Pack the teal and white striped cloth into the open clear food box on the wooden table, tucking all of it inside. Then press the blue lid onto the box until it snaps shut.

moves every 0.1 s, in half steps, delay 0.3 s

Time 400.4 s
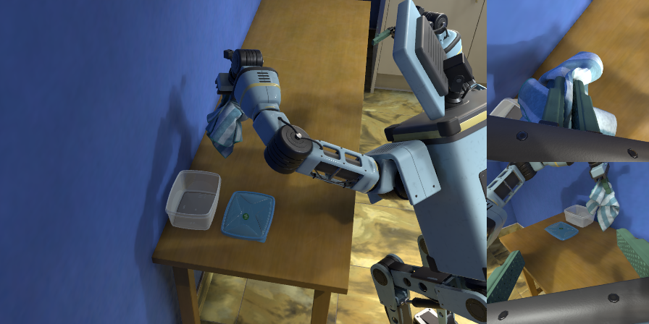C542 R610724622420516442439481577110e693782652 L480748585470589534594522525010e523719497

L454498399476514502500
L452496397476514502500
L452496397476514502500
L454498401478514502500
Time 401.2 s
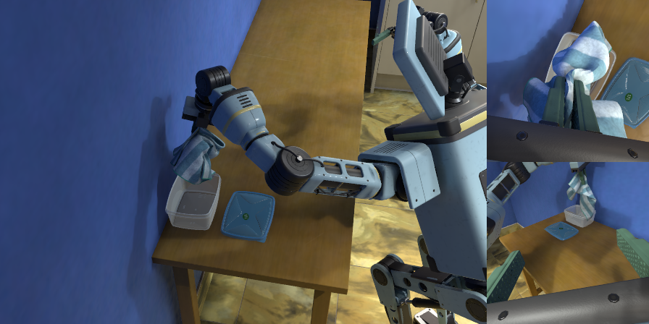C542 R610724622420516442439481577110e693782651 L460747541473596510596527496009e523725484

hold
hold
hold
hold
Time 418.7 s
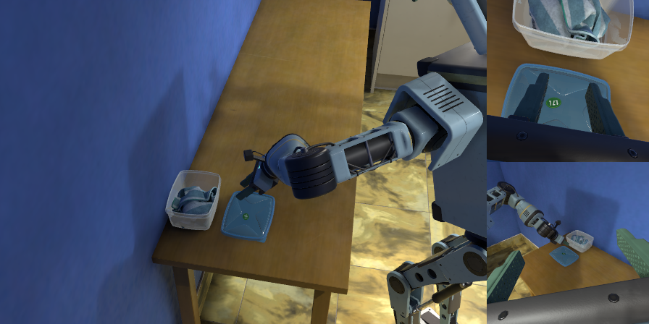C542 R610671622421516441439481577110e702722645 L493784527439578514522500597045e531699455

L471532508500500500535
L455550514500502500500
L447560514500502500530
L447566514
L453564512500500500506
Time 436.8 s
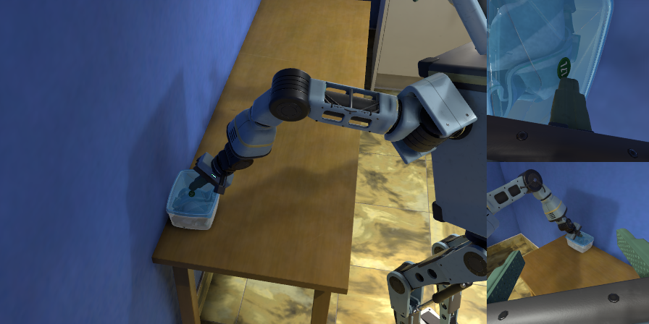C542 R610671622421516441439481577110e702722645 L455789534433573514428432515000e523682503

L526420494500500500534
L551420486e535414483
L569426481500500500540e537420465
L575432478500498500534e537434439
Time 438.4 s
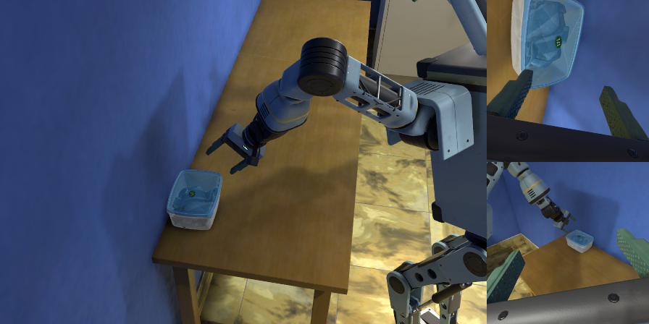C542 R610671622421516441439481577110e702722645 L479758530434574514427433515081e537652485

hold
hold
hold
hold
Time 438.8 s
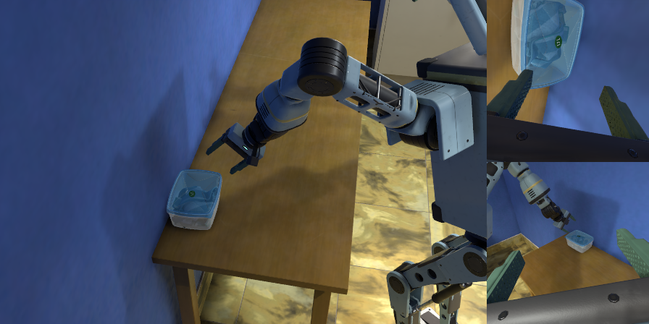C542 R610671622421516441439481577110e702722645 L479758530434574514427433515081e537652485

done
